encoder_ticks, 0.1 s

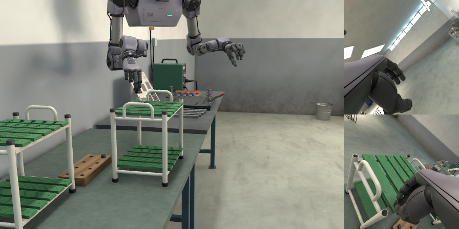R joints -17 -1 130 -10 -75 14, 369 -295 330, 3 -1 -100, 97 -26 3, 12, tips 15 36 122, 22 63 125, 5 62 124, -12 43 56, -28 40 51. L joints -36 26 137 9 -22 8, 393 281 431, 62 -11 -77, -74 24 -63, 43, tips 15 -18 124, 23 -76 126, 5 -75 126, -11 -40 66, -27 -38 60. Torso joints 758. Base. Camera 1821 -1008 556, -83 52 -21, 53 85 0
1853,2037,3526,1932,1192,2205,12,15,36,122,22,63,125,5,62,124,-12,43,56,-28,40,51,1642,2340,3603,2149,1800,2142,43,15,-18,124,23,-76,126,5,-75,126,-11,-40,66,-27,-38,60,758,0,0,2048

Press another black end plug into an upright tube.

1854,2040,3526,1934,1192,2207,0,19,67,107,21,45,118,5,45,115,-12,42,57,-27,39,52,1646,2337,3604,2154,1796,2135,43,15,-18,124,23,-76,126,5,-75,126,-12,-40,65,-27,-38,59,758,-19,11,2055
